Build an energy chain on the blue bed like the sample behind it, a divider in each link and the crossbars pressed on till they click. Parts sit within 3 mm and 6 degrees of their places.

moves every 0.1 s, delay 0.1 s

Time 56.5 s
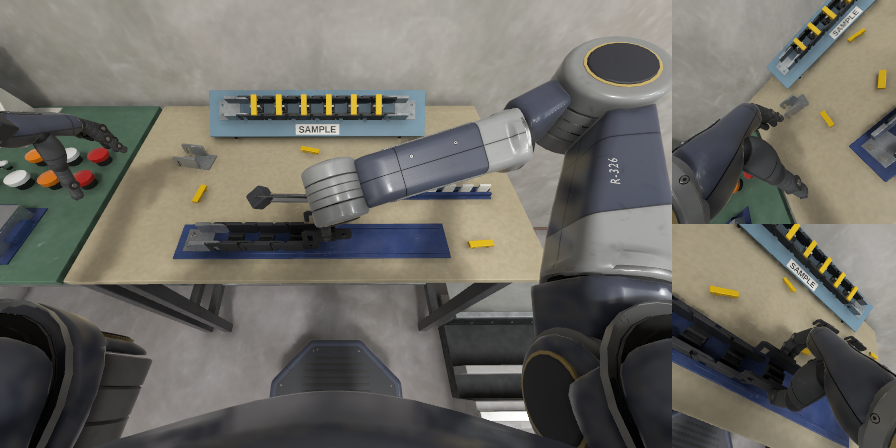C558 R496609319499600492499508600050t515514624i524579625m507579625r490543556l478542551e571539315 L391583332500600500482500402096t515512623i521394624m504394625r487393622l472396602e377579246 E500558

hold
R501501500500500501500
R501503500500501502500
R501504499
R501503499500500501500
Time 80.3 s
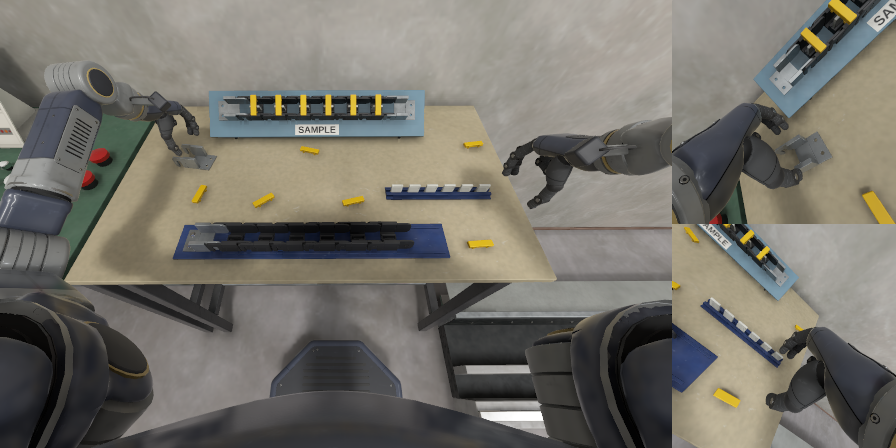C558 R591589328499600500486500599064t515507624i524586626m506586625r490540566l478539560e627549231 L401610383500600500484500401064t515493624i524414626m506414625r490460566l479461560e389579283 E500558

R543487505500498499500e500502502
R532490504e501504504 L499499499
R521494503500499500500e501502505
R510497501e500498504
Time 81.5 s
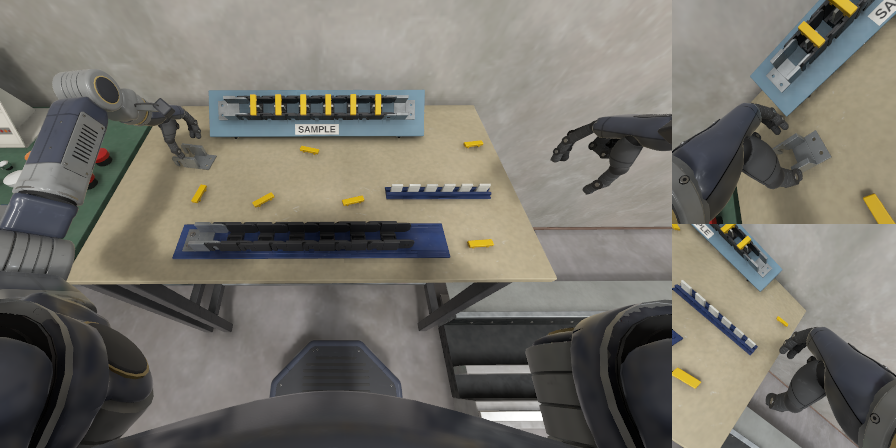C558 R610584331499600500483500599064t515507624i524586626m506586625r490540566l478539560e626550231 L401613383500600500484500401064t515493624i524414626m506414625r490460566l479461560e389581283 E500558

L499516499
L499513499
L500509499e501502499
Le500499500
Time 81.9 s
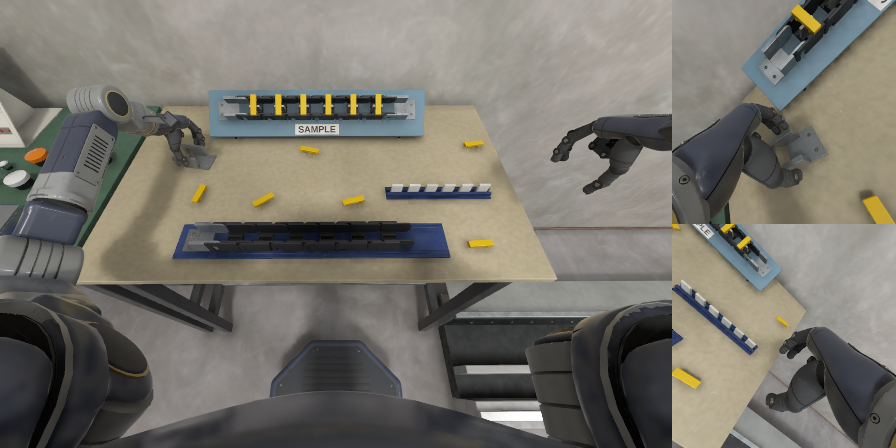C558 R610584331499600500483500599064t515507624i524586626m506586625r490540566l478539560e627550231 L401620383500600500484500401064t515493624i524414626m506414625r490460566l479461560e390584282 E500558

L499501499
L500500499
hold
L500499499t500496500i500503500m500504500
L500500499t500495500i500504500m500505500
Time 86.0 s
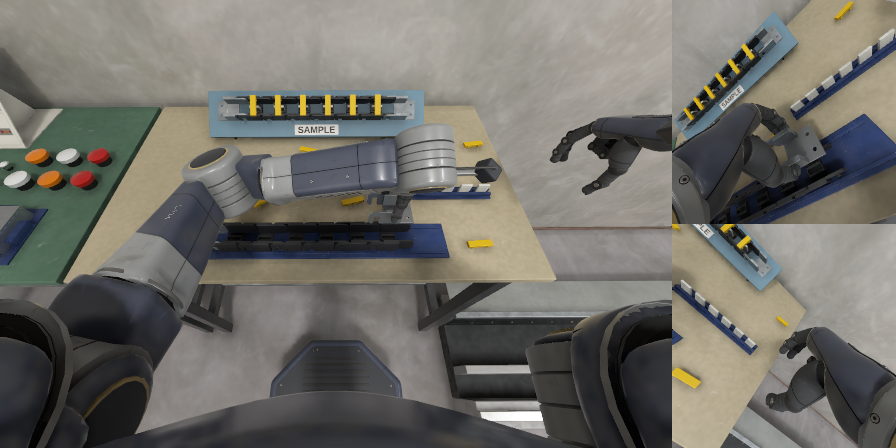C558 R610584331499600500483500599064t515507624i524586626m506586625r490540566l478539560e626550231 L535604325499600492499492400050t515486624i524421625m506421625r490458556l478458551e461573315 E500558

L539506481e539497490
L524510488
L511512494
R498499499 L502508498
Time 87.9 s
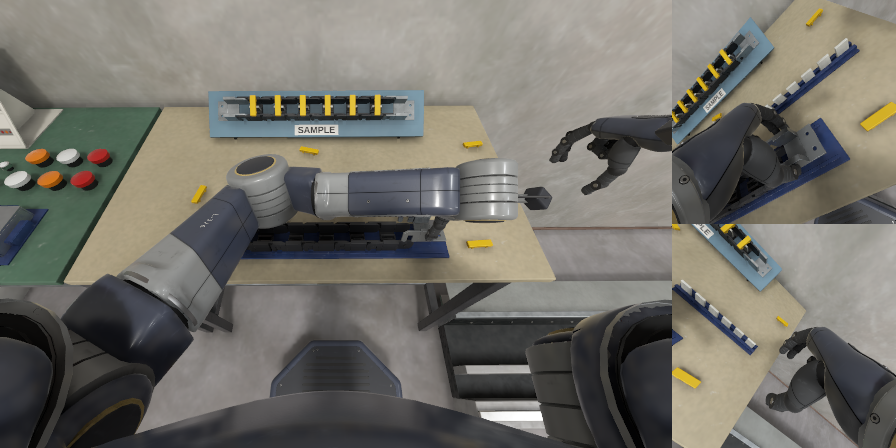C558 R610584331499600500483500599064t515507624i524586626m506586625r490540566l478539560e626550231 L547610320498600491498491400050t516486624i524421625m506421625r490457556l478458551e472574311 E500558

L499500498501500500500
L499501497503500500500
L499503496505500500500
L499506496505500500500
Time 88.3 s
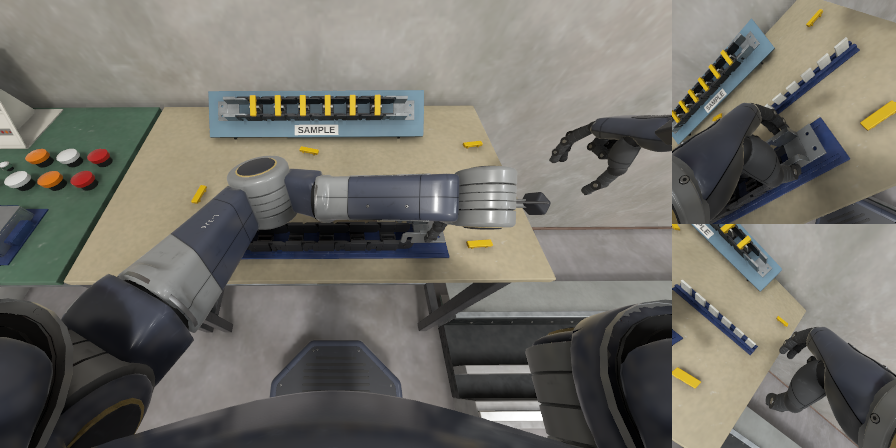C558 R610584331499600500483500599064t515507624i524586626m506586625r490540566l478539560e626550231 L547612319498600495498495400050t516486624i524421625m506421625r490457556l478458551e472575311 E500558

L499508497505500500500
L499510498
L499511499t500473494
L499511499501500500500
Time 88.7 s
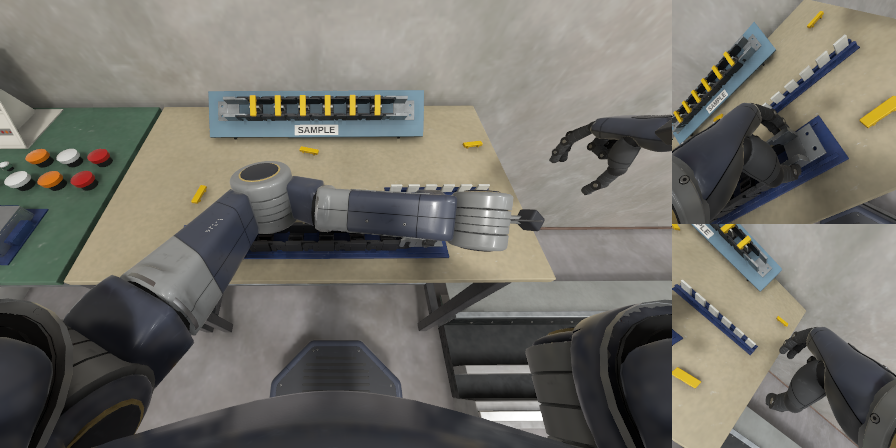C558 R610584331499600500483500599064t515507624i524586626m506586625r490540566l478539560e626550231 L547616319498600499498499400050t516486624i524421625m506421625r490457556l478458551e472577310 E500558

L499509499
L499506499
L499504500
hold
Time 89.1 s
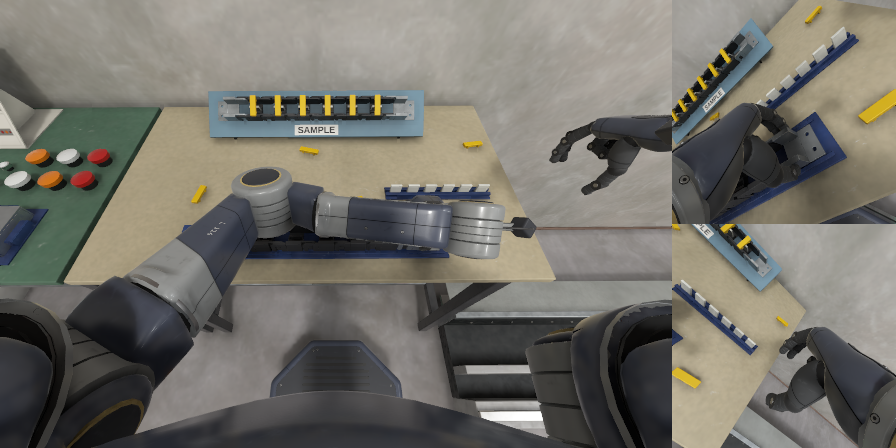C558 R610584331499600500483500599064t515507624i524586626m506586625r490540566l478539560e626550231 L547620319498600500498500400050t515486624i524421625m506421626r490457556l478458551e471579310 E500558

hold
L499499499t501479497i499510499m500510498e500496502
L499498499t500493500i500503500m500504500
Lt500501500i500499500m500499500
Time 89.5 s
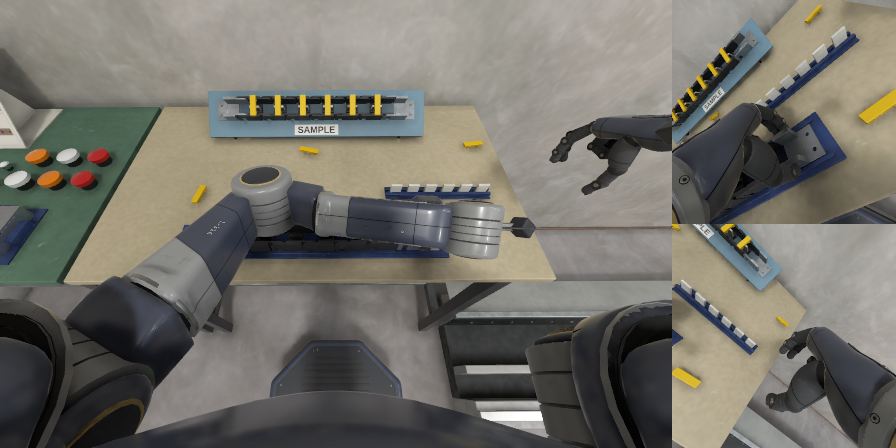C558 R610584331499600500483500599064t515507624i524586626m506586625r490540566l478539560e626550231 L547620319498600500499500400051t515486624i524421625m506421626r490457556l478458551e471579310 E500558

Lt500502500i500498500m500498500
Lt500502500i500497500m500497500
Lt500503500i500496500m500496500
Lt500505500i500495500m500495500r500502504l501502503
Lt500504500r500501503l500501503
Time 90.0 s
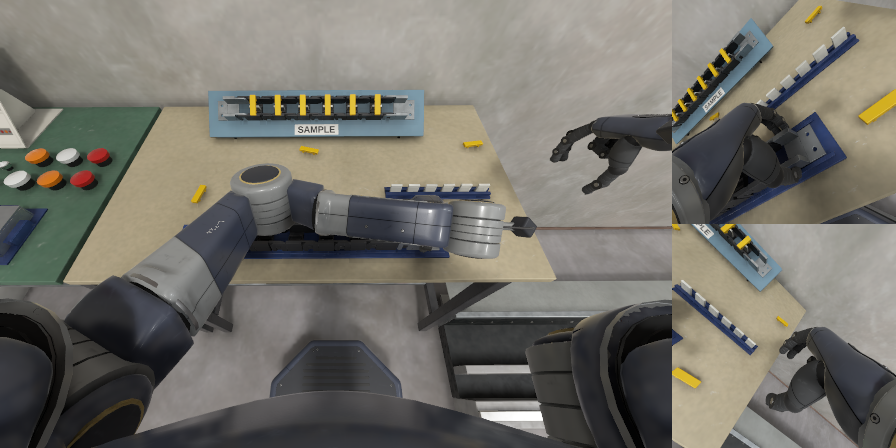C558 R610584331499600500483500599064t515507624i524586626m506586625r490540566l478539560e626550231 L547619319498600500498500400059t515491625i524416626m506416626r490457556l478458551e471578310 E500558

Lt500502500r500502506l500502505
Rt500498500i499503500m500495498 Ll500501503
Rt500492501i496510501m499481490 Lt500499500
Rt501486500i494516499m499463470 Lr500500502l501500502
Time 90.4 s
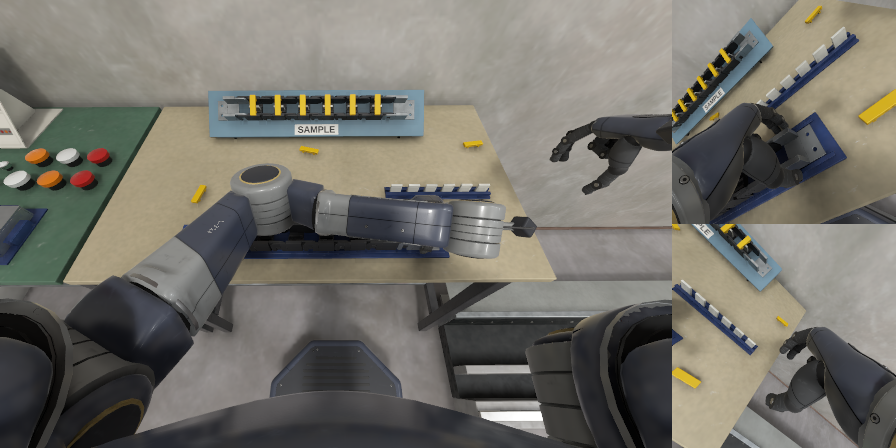C558 R610584331499600500483500599064t514506625i523588626m506582624r490540566l478539560e626550231 L547619319498600500498500400065t515493625i524414626m506414626r490460562l478460556e471578310 E500558

Rt501485498i494515497m500466456 Lr500500502
Rt500489498i495509498m501481463 Lr500500502
Lr500500502l500500502
Lr500500502
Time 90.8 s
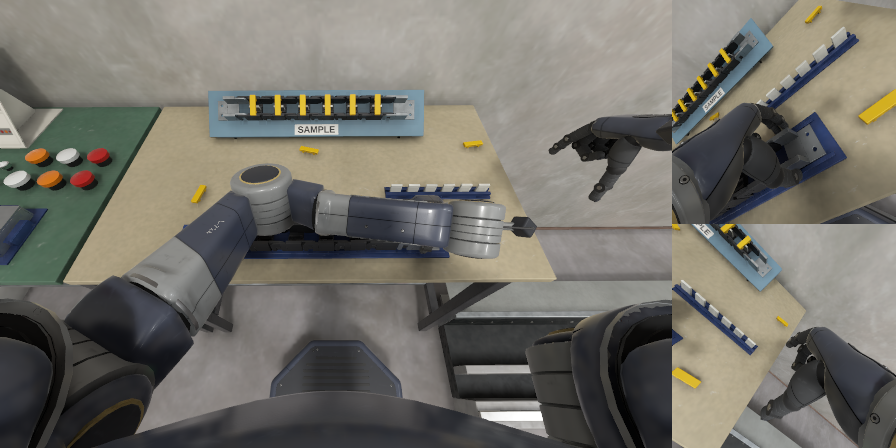C558 R610584331499600500483500599072t515488623i515606623m506544576r490540566l478539560e626550231 L547619319498600500498500400064t515493625i524414626m506414626r490460565l479460558e471578310 E500558

Rm500500498
hold
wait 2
R491501501500497500500t500509502i500490502 L499490499
R480504505500493500500t500517502i500482502 L496479499
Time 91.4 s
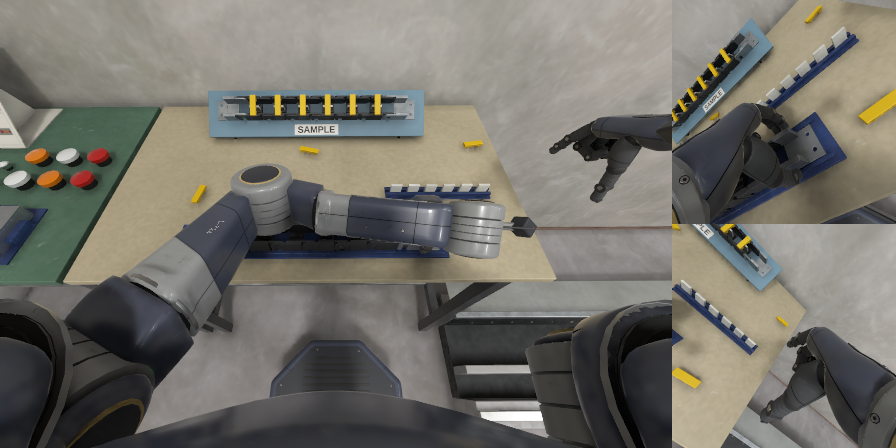C558 R609584331499600500482500598071t515488623i515605624m506544574r490540566l478539560e626550231 L547619319498600500498500400064t515493625i524414626m506414626r490460566l479460559e471578310 E500558

R466509509500486500500i500484501 L484470500500501500500
R455512512500480499500t500510500i500488500e503509527 L469466502e476486512
R448514515500474499500t500508499i500488500e502510535 L454472504500501499500e458475517
R445514516500470500500t500510499i500488500e500513542 L443481504500501499500e444464517
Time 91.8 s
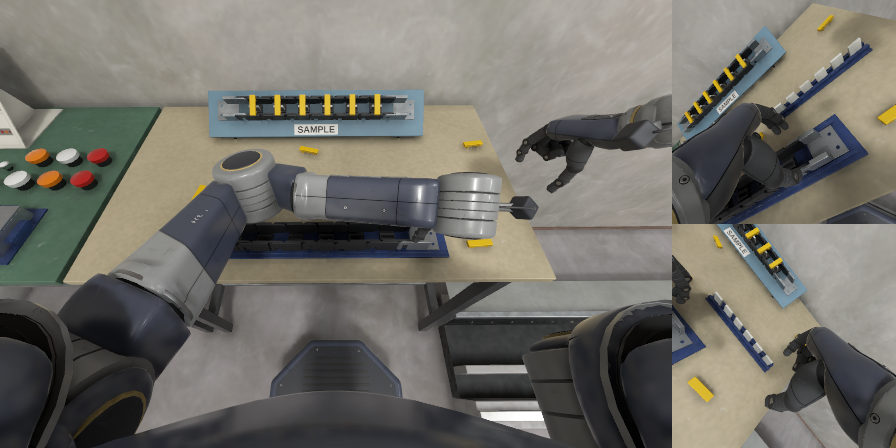C558 R593588336500600500459500591044t515505625i515585625m506544574r490540566l478539560e627553239 L538606320499600500497500400064t515493625i524414626m506414626r490460566l479460559e466574313 E500558

R445515516500468501500t500510500i500488500e496515548 L439488504499502500500e438457511
R445515515501467500500t500511500i500495500e492514551 L439491504499502501500e434457502
R445515515501466500500t500510500i500495500e487514553 L438491503e432469495
R446514515500466500500t500503499i500494499m500500499e481513556 L438491503499501501500e431487486
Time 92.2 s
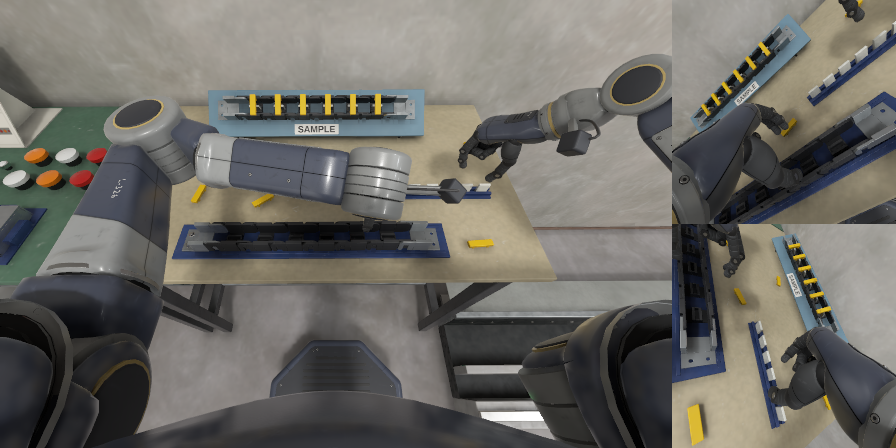C558 R570595343500600500420500560025t515518624i515573625m506544574r490540566l478539560e625558259 L512601322499600501495501400064t515493625i524414626m506414626r490460566l479460559e440556318 E500558

R446515516500467500500t501500500i500498500m501500500e475512556 L438491504499502500500e430497477
R446517515501470500500t501502500i500497500m501500500e470510554 L438491504500502500500e430501469
R452520513501475500500t501510499i501491498m500500498r500500498l501500498e470508545 L439491504500502500500e432503459
R461522510501480500500t500501500i500498500m499500500r500500501l501500500e472510535 L440491503500502500500e436506449
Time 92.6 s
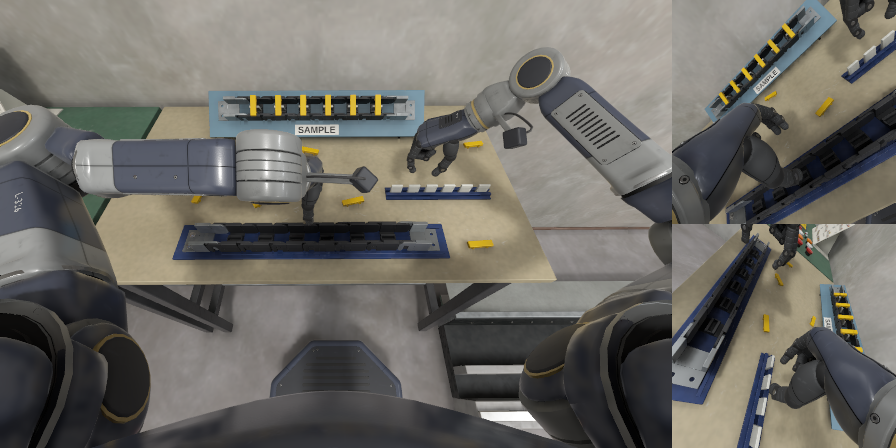C558 R546603350500600500401500516019t515522624i515569625m507544574r490540566l478539560e615564283 L485597324499600500492500400064t515493625i524414626m506414626r490460566l479460559e409554308 E500558

R476521506500487500500t499499500i499504500r500500501e480511521 L440490503500502500500
R490517502500494500500i499506501l500500501e489509510 L440490503500502500500e451519436
R498509500501498501500m500500501e496505503 L440491504500502500500
L439491504500502500500
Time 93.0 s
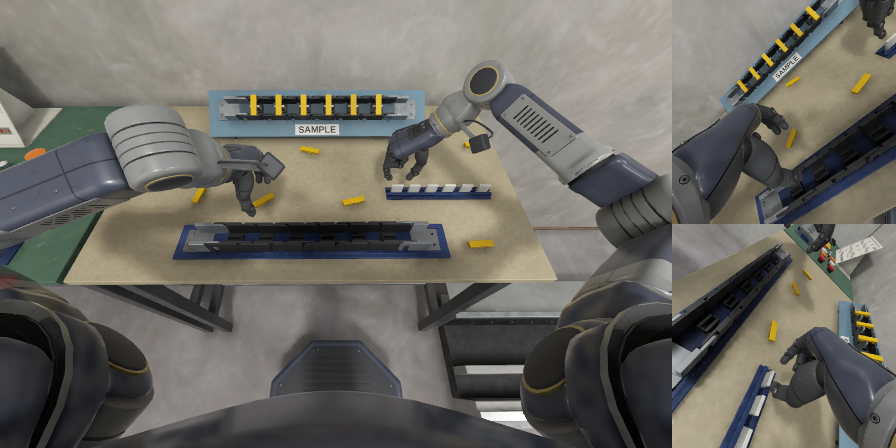C558 R538612353500600500400500499018t515523624i515570625m506544574r490540566l479539560e607568294 L456593326500600500488500401064t515493625i524414626m506414626r490460566l479460559e380561275 E500558

R501500499500500500500 L439491504
L440491504500502501500
L440491505500502501500
L440491505500502500500e497508461
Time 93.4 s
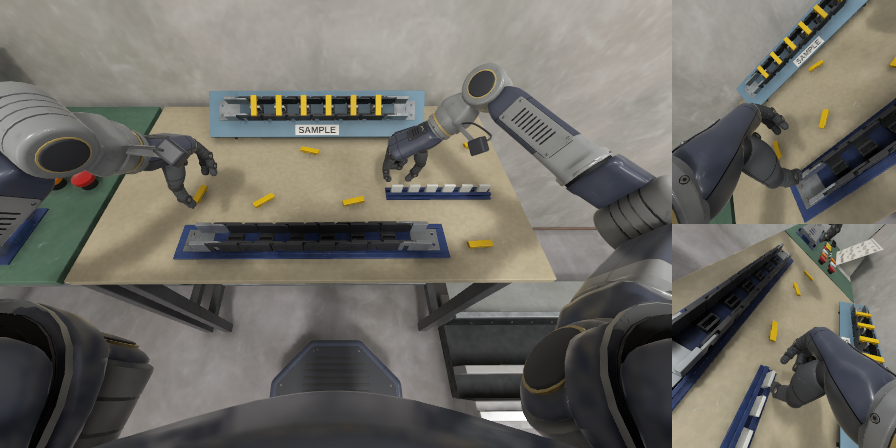C558 R538612353500600500400500499018t515523624i515570625m506544574r490540566l479539560e607568294 L432589328499600500486500401064t515493625i524414626m506414626r490460566l479460559e375566255 E500558

L440491504500502500500
L440490503
L444491503500501501500
L450492503e500498494
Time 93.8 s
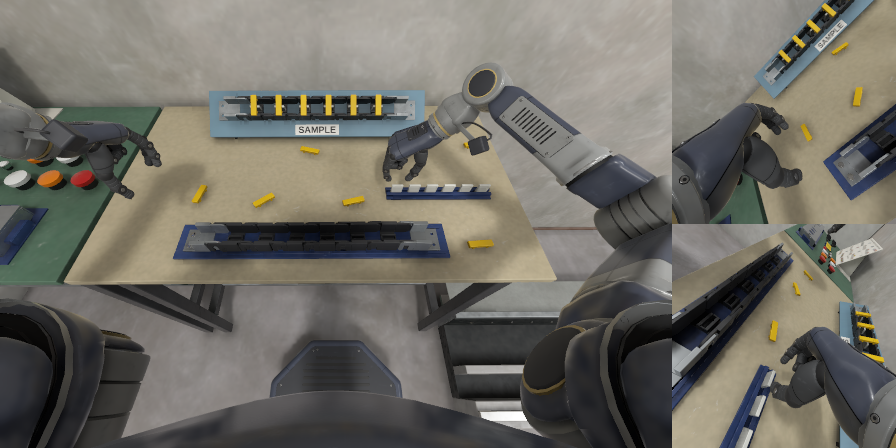C558 R538612353500600500400500499018t515523624i515570625m506544574r490540566l479539560e607568294 L405585330500600500484500401064t515493625i524414626m506414626r490460566l479460559e374570241 E500558

L463494502500501500500e499495496
L477496501
R501499499 L489497500
L498498499500500501500
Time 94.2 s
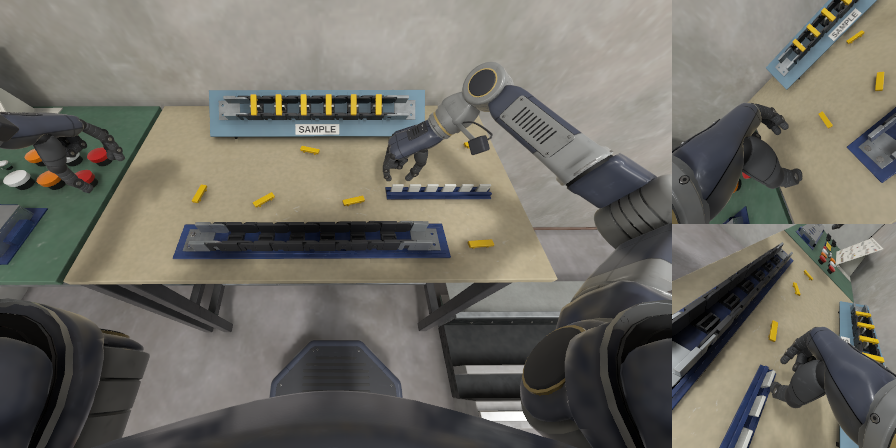C558 R538612353500600500400500499018t515523624i515570625m506544574r490540566l479539560e607568294 L391583331501600500483500402064t515493625i524414626m506414626r490460566l479460559e374569239 E500558

L501499499
hold
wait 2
L502500499
hold
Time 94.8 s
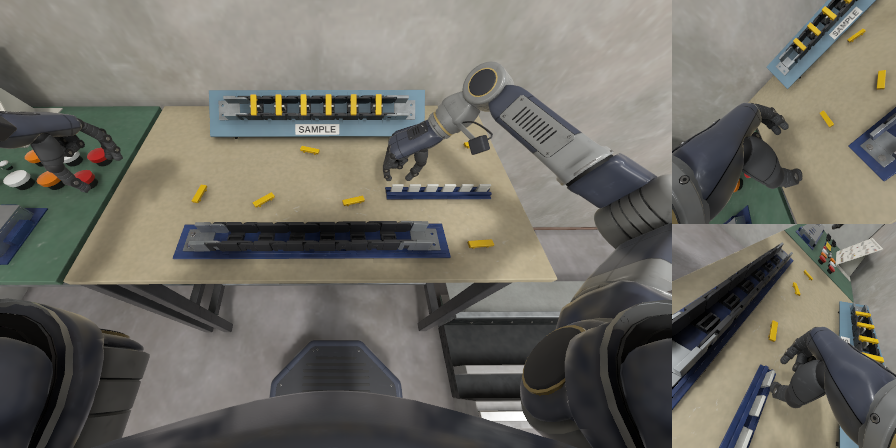C558 R538612353500600500400500499018t515523624i515570625m506544574r490540566l479539560e607568294 L391583331500600500483500402064t515493625i524414626m506414626r490460566l479460559e374569239 E500558

hold
L501499499
hold
L501499499
R501502499
R501507499
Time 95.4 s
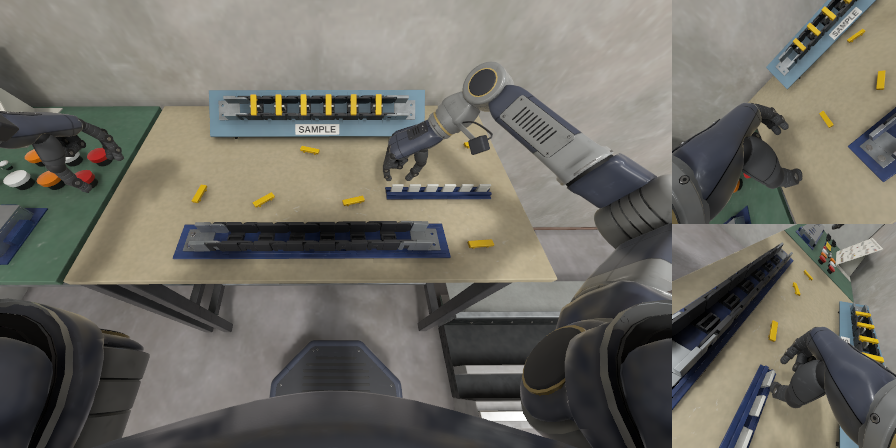C558 R538612353500600500400500499018t515523624i515570625m506544574r490540566l479539560e607568294 L391583331500600500483500402064t515493625i524414626m506414626r490460566l479460559e374569239 E500558

R501511500
R501513500
R500512499
R500509499
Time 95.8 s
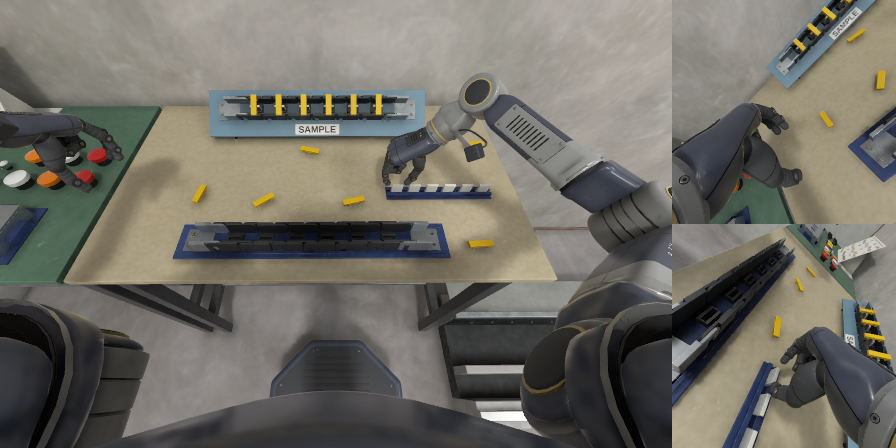C558 R538617354500600500400500499018t515523624i515570625m506544574r490540566l479539560e606571294 L391583331500600500483500402064t515493625i524414626m506414626r490460566l479460559e374569239 E500558

R501505499
hold
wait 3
R499500499t500502500i500498500
R499501499t500504500i500495500
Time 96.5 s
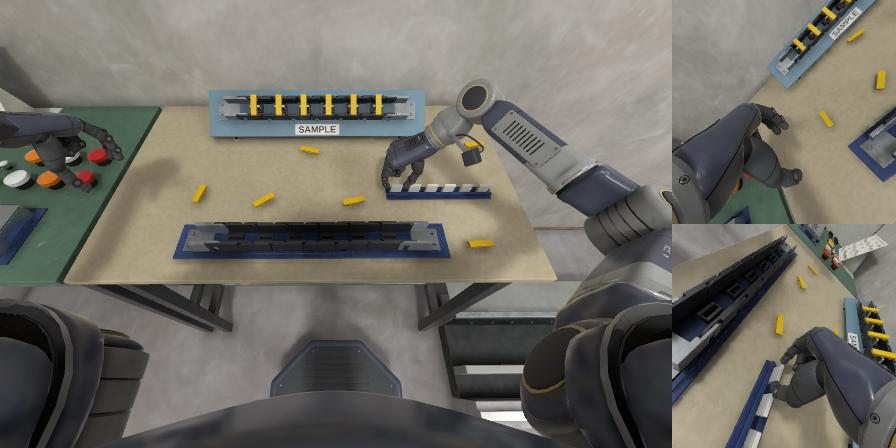C558 R538619354500600500400500499018t515523624i515570625m506544574r490540566l479539560e606572293 L391583331500600500483500402064t515493625i524414626m506414626r490460566l479460559e374569239 E500558

R499501499
Rt500504500i500495500
Rt500501500i500498500
Rt501505499i501494498m500500498r500500499l500500499
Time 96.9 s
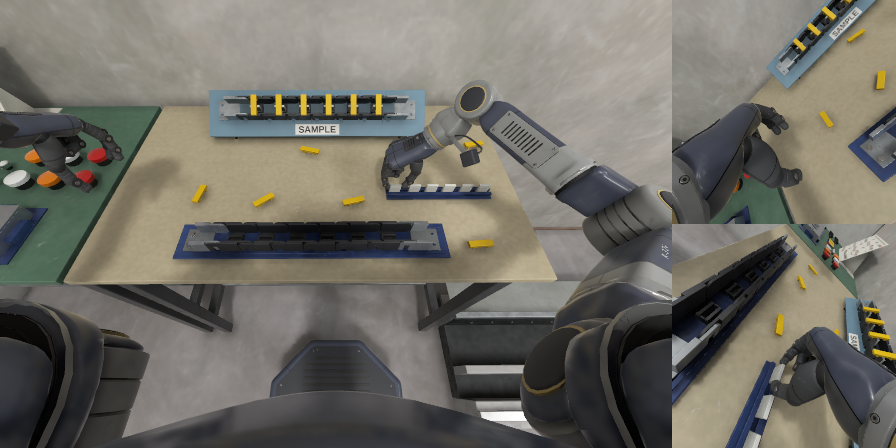C558 R537620354500600500400500499014t515526624i515566626m506544574r490540566l479539560e606572293 L391583331500600500483500402064t515493625i524414626m506414626r490460566l479460559e374569239 E500558

Rt501509498i501490497m500500497r500500497l501500497
R501498499t501511497i501490497m500500497
R501491499t501512497i501490497m500500497r500500497l501500497
R500482498m500500497r500500497l501500497e501490502
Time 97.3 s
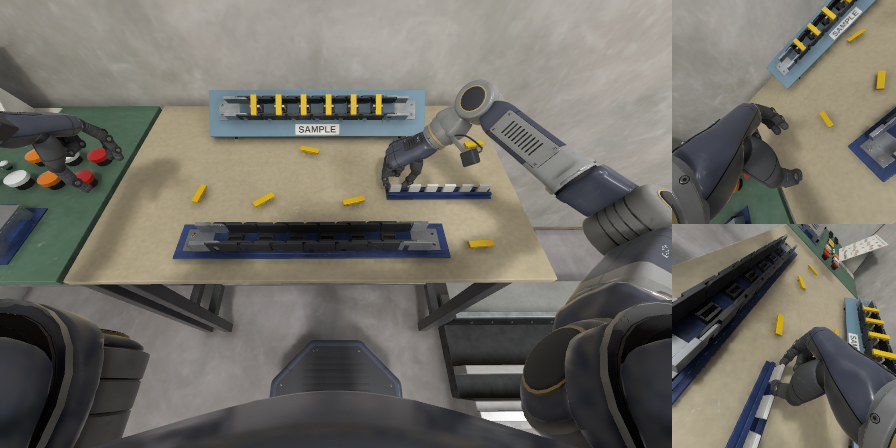C558 R538619354500600500400500499012t515527624i515565625m506544571r490540563l479539557e606572293 L391583331500600500483500402064t515493625i524414626m506414626r490460566l479460559e374569239 E500558

R494470496t501511498m500500497e501483504
R487462493500500501500m500500497r500500497l500500498e500481505
R473466487500500502500e496484508
R460476481500500502500m500500497r500501497l500500498e492490510
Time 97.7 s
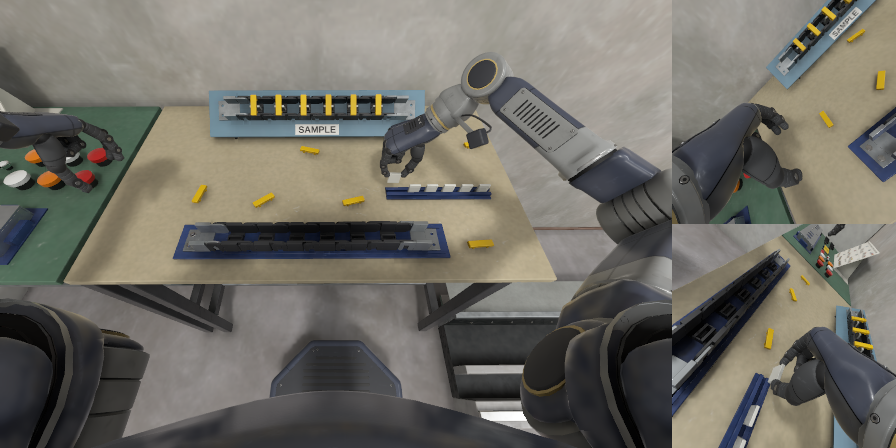C558 R533606352499600500400499499012t515527624i515565625m506544567r490540560l479539554e606566295 L391583331500600500483500402064t515493625i524414626m506414626r490460566l479460559e374569239 E500558

R452487478500500502500e488497512
R450495478500501503500m500500497r500501498l500501498e486499513
R450499477500501503500e484499514
R450500477500500503500e480500516
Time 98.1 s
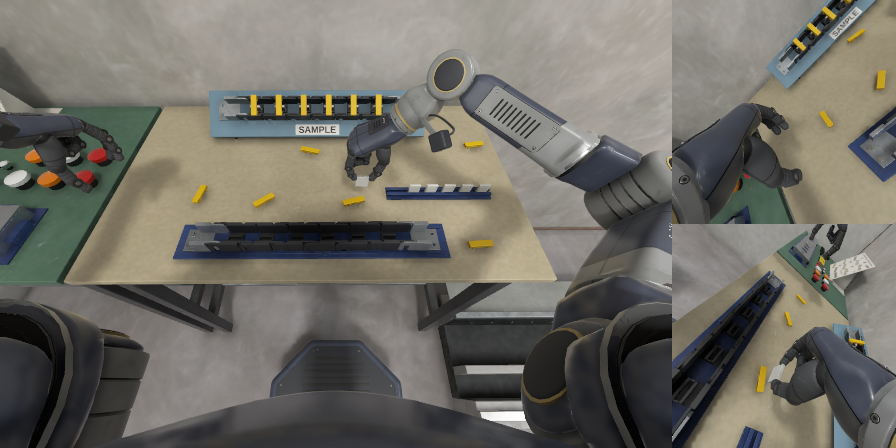C558 R512601343496600500400496500012t515527624i515565625m506544564r490541557l479540552e602563299 L391583332500600500483500402064t515493625i524414626m506414626r490460566l479460559e374569239 E500558

R450499477500500503500t500511497m500501499r499501499l500501499e477499517
R450499477500501503500e475498517
R450500477500501503500e473497517
R450500477500500503500r500501499l500501500e470496517
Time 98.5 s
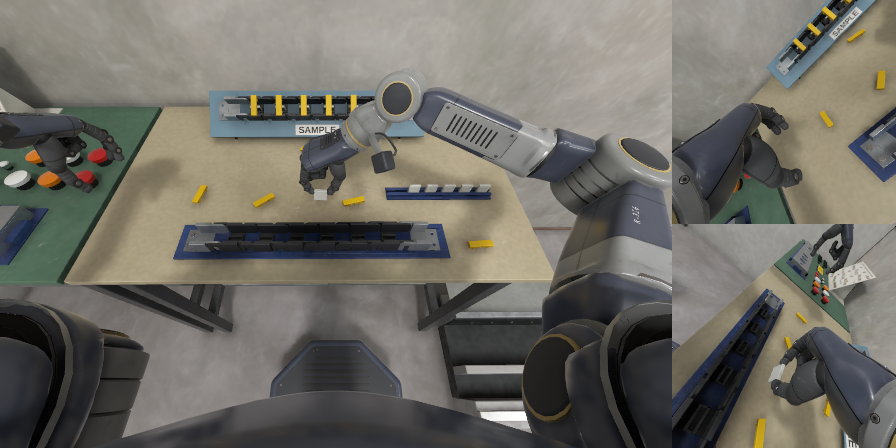C558 R486601332492600500400492500013t515527624i515565625m506545563r490542556l478541551e589562309 L391583332500600500483500402064t515493625i524414626m506414626r490460566l479460559e374569239 E500558

R451499477500500503500e465493517
R452500477
R456502479500500502500
R463504483500500502500
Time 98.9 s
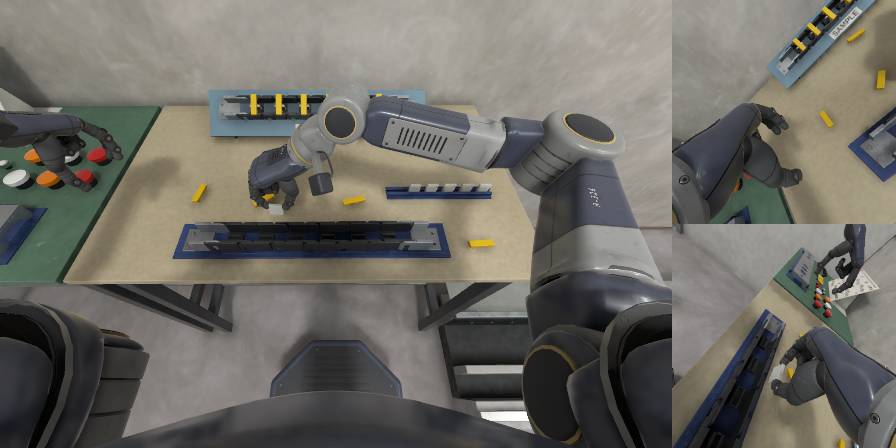C558 R465601322489599499401489500013t514527624i515565625m506545563r490543556l478542551e573559316 L391583331500600500483500402064t515493625i524414626m506414626r490460566l479460559e374568239 E500558

R475507488e479501505
R487508493501501502500e489502502
R495505496e495501501
R500502498500500501500
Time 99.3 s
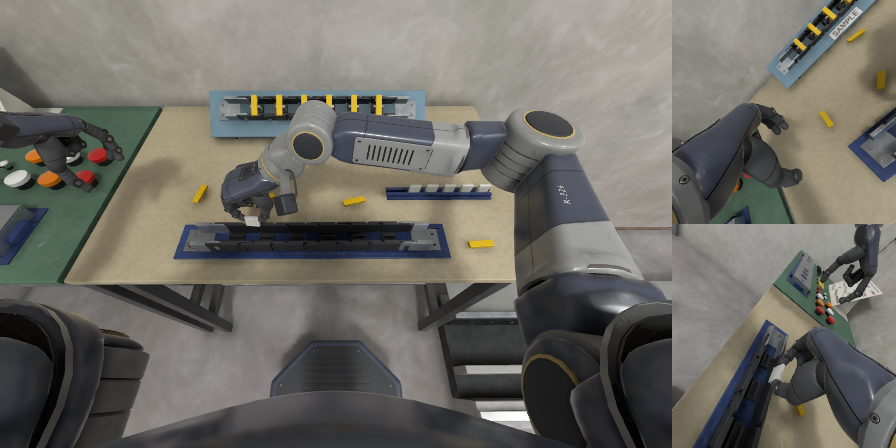C558 R457604319487599500401487501013t514527624i515565625m506545563r490543556l478542551e567559317 L391583331500600500483500402064t515493625i524414626m506414626r490460566l479460559e374568239 E500558

hold
hold
hold
hold
R501499498 B500504500
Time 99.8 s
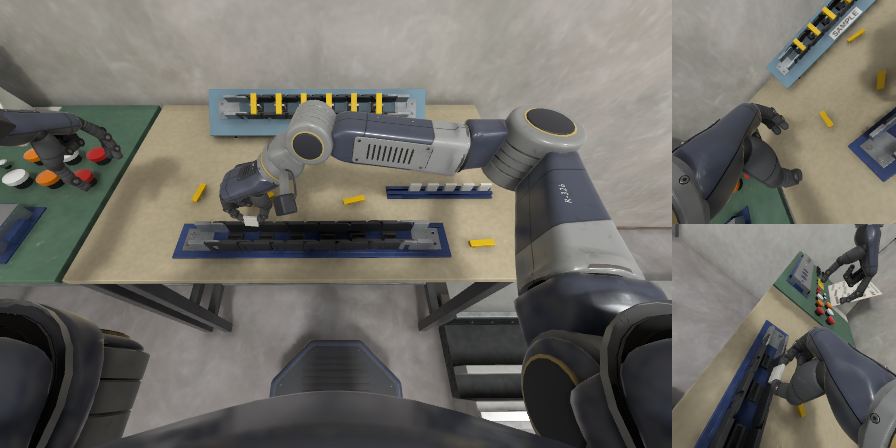C558 R457604319487599499401487501013t514527624i515565625m506545563r490543556l478542551e567559317 L391582332500600500483500402064t515493625i524414626m506414626r490460566l479460559e374568239 E500558

B499515501
B498527502
R496500499 B498531502
B498524502
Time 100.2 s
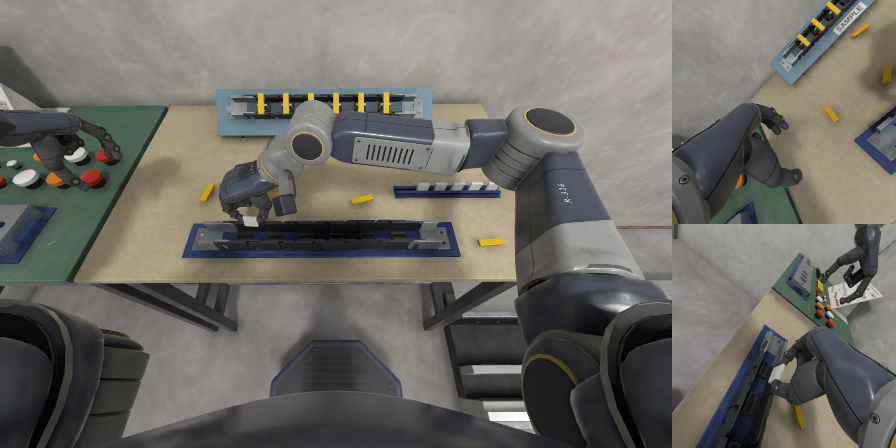C558 R457604319487599500401487501013t514527624i515565625m506545563r490543556l478542551e567559317 L391582331500600500483500402064t515493625i524414626m506414626r490460566l479460559e374568239 E500558

B499511501
hold
hold
hold
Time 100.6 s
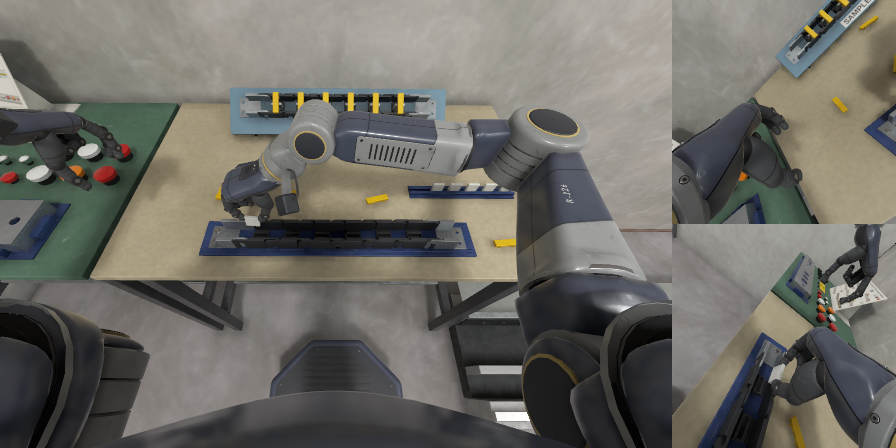C558 R458604319487599500401487501013t514527624i515565625m506545563r490543556l478542551e568559317 L392582332500600500483500402064t515493625i524414626m506414626r490460566l479460559e375568239 E500558

hold
hold
hold
hold
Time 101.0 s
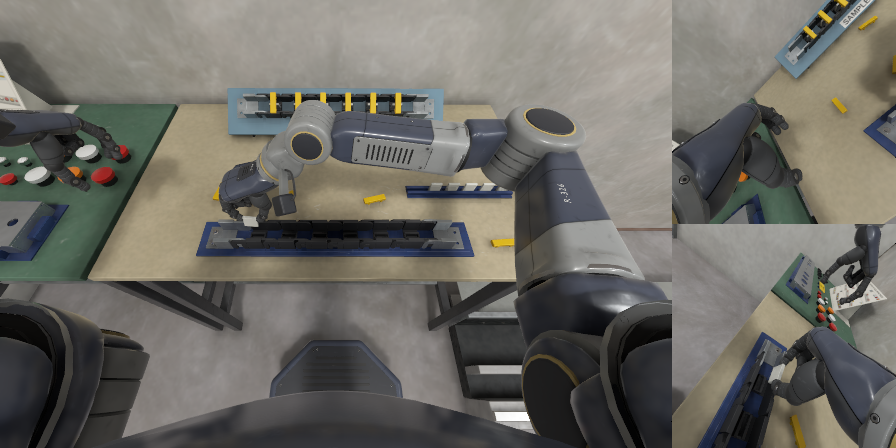C558 R457604319487599499401487501013t514527624i515565625m506545563r490543556l478542551e568559317 L391583331500600500483500402064t515493625i524414626m506414626r490460566l479460559e375568239 E500558

hold
hold
hold
hold
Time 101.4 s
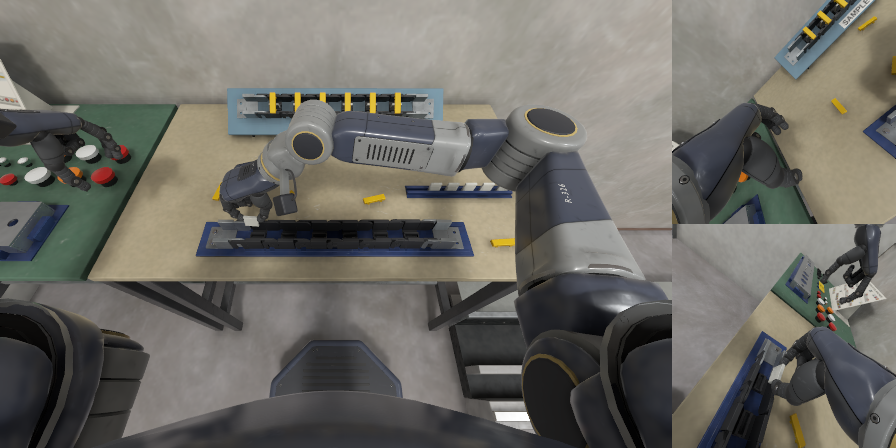C558 R457604319487599499401487501013t514527624i515565625m506545563r490543556l478542551e567559317 L391582332500600500483500402064t515493625i524414626m506414626r490460566l479460559e374568239 E500558

hold
hold
hold
R501508499
R500516500499500499500
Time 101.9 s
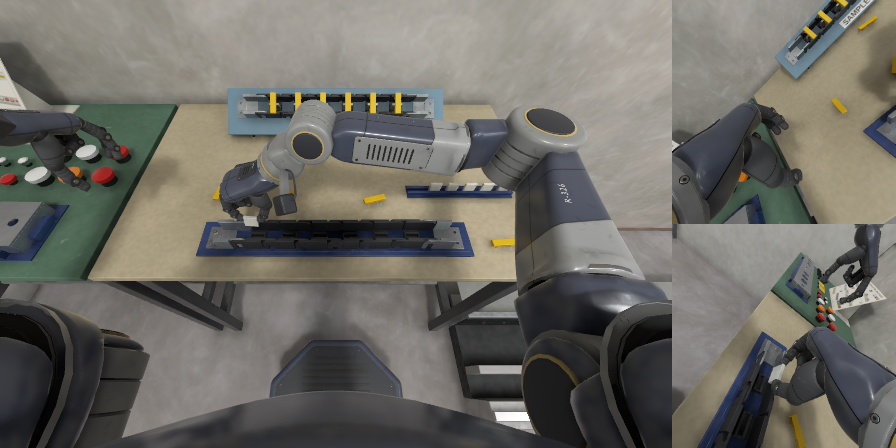C558 R457604319487599499401487501013t514527624i515565625m506545563r490543556l478542551e567559317 L391582332500600500483500402064t515493625i524414626m506414626r490460566l479460559e374568239 E500558

R500519500
R500516500500500499500
R500512500500500499500
R500508500
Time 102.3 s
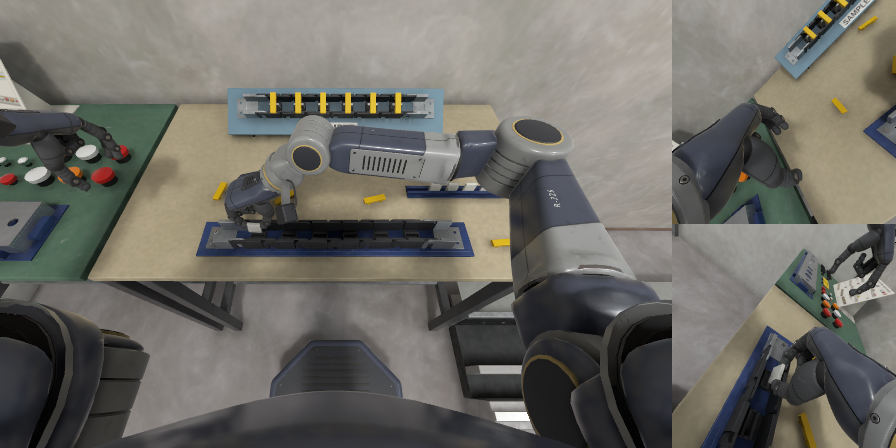C558 R457611319489599498401489501013t514527624i515565625m506545563r490543556l478542551e566563317 L391582332500600500483500402064t515493625i524414626m506414626r490460566l479460559e374568239 E500558

R501506499
R501505498
R501504499e500500500
R501503499e500500500
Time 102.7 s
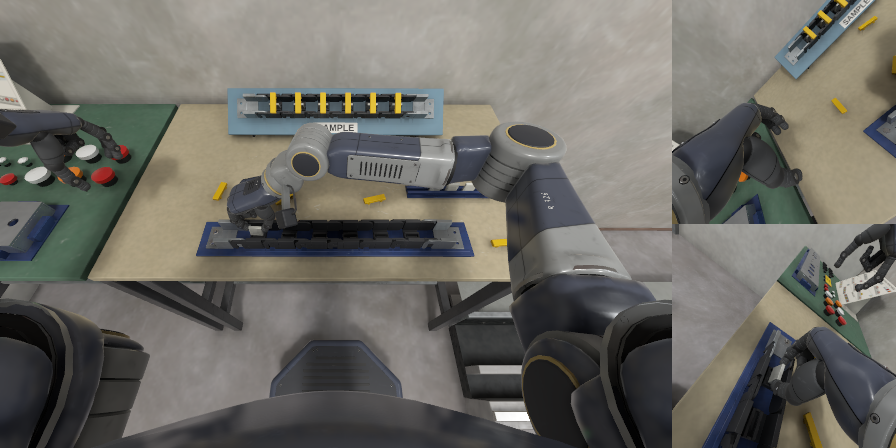C558 R457615319489599498401489501013t514527624i515565625m506545563r490543556l478542551e566565317 L391582331500600500483500402064t515493625i524414626m506414626r490460566l479460559e374568239 E500558

R502501499
R503501499500500499500
R501501499500500496500
R498502499500500493500
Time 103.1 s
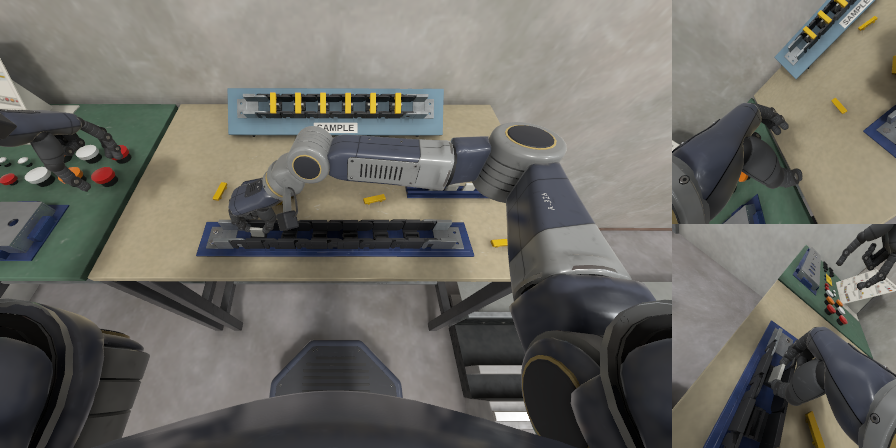C558 R457616319490599498401490501012t514527624i515565625m506545563r490543556l478542551e566565317 L391582332500600500483500402064t515493625i524414626m506414626r490460566l479460559e374568239 E500558

R497503499500500492500
R497503499500500493500
hold
R500500499500500499500
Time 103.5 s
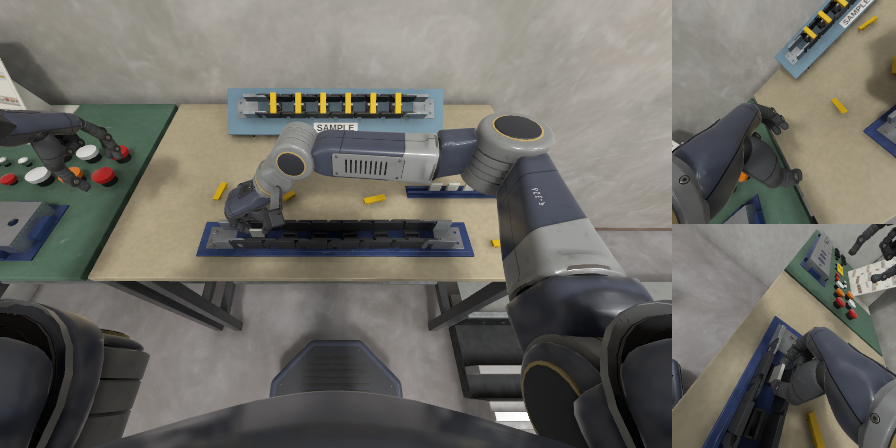C558 R456617319500600498400501501012t514527624i515565625m506545563r490543556l478542551e560562318 L391582332500600500483500402064t515493625i524414626m506414626r490460566l479460559e374568239 E500558

hold
R501499499
Rt501508498i501492498
R501500499t500503500i500497500
R501501499t500499500i500501500
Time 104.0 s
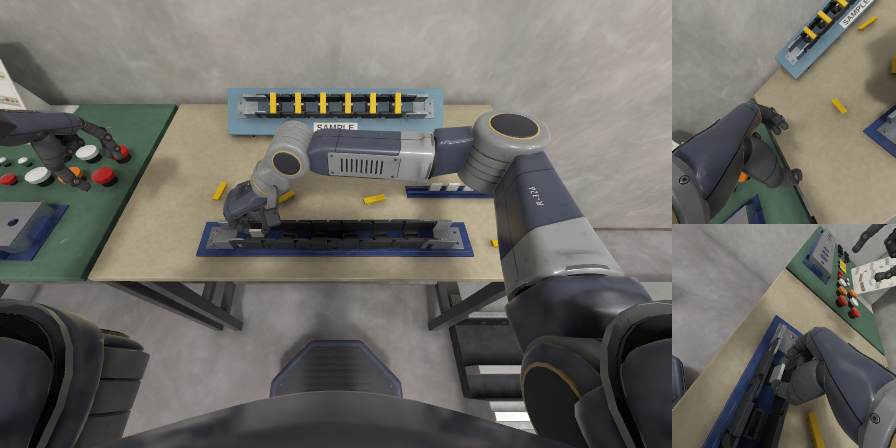C558 R456617319502600498400502501013t514527624i515566625m506545563r490543556l478542551e559561318 L391582332500600500483500402064t515493625i524414626m506414626r490460566l479460559e374568239 E500558

Rt500498500i500502500
Rt500498500i500503500
Ri500502500
Rt500499500m500500502r500499501l500499501
